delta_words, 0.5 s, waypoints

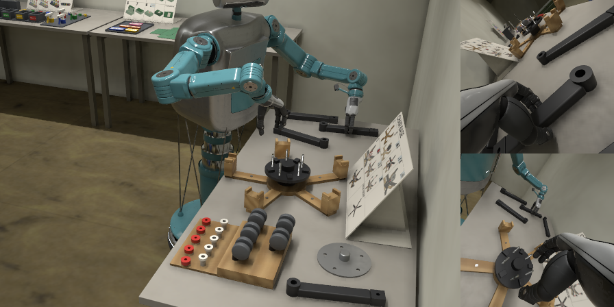R 144 697 1544, 0 100 0, 77 0 64, 60, tips 15 9 125, 24 84 126, 6 84 126. L 529 927 2062, 0 100 0, 19 0 98, 39, tips 15 -19 125, 24 -73 125, 6 -73 125. Base. Camera 941, 1 46 89, 100 -2 0

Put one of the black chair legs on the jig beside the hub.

R open 1t500499500i500499500m500500500 L right 0 close 26t502466490i498520495m500519494 B500500500
